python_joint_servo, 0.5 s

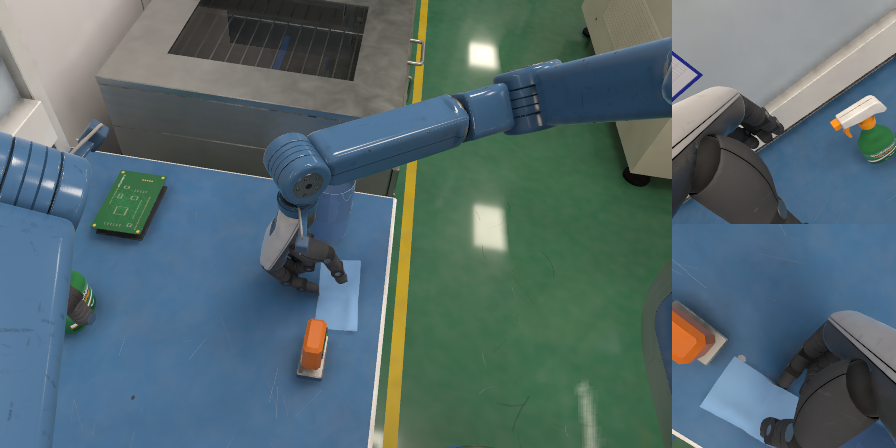R joints 16 46 -36 106 47 -93 32, 505 -328 841, -63 -4 -78, 78 5 -63, 27, tips 21 33 176, 21 100 179, 9 62 106, -14 57 93, -31 57 82. L joints 81 16 -88 85 -134 76 -106, 845 -61 1107, 0 0 -100, -100 0 0, 136, tips 21 15 175, 30 -148 177, 6 -149 178, -18 -150 173, -40 -147 146. Torso joints 548. Camera 464 193 1664, 4 -62 -78, -99 -15 7
right.servo_j([0.285, 0.807, -0.621, 1.859, 0.826, -1.616, 0.564])
right.gripper.move(0.027)
right.move_thumb(0.021, 0.033, 0.176)
right.move_index(0.021, 0.100, 0.179)
right.move_middle(0.009, 0.062, 0.106)
right.move_ring(-0.014, 0.057, 0.093)
right.move_little(-0.031, 0.057, 0.082)
left.servo_j([1.412, 0.283, -1.542, 1.480, -2.340, 1.324, -1.857])
left.gripper.move(0.136)
left.move_thumb(0.021, 0.015, 0.175)
left.move_index(0.030, -0.148, 0.177)
left.move_middle(0.006, -0.149, 0.178)
left.move_ring(-0.018, -0.150, 0.173)
left.move_little(-0.040, -0.147, 0.146)
torso.move(0.548)

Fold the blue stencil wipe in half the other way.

right.servo_j([0.183, 0.864, -0.560, 2.010, 0.680, -1.489, 0.703])
right.gripper.move(0.028)
right.move_thumb(0.021, 0.032, 0.176)
right.move_index(0.022, 0.101, 0.178)
right.move_ring(-0.014, 0.057, 0.094)
right.move_little(-0.030, 0.056, 0.084)
left.servo_j([1.412, 0.284, -1.542, 1.481, -2.340, 1.324, -1.857])
